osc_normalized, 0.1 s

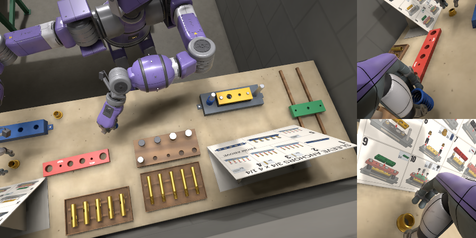R 404 -658 50, 0 0 -100, 77 -64 0, 50, tips 14 14 124, 24 79 125, 6 79 126, -10 40 66. L 429 -229 100, 0 0 -100, -57 82 0, 25, tips 15 -25 124, 24 -65 125, 7 -65 125, -10 -42 56. Base. Camera 748 -120 920, -27 16 -95, 41 91 4

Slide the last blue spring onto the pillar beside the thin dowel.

[0.000, 0.000, 0.000, 0.000, 0.000, 0.000, -0.03, 0.000, 0.000, 0.000, 0.000, 0.000, 0.000, 0.000, 0.000, 0.000, 0.000, 0.000, 0.000, 0.009, 0.043, 0.089, 0.000, 0.000, 0.014, 0.78, 0.000, 0.000, 0.000, 0.000, 0.000, 0.000, 0.000, 0.000, 0.000, 0.000, 0.000, 0.000, 0.000, 0.000, 0.000]
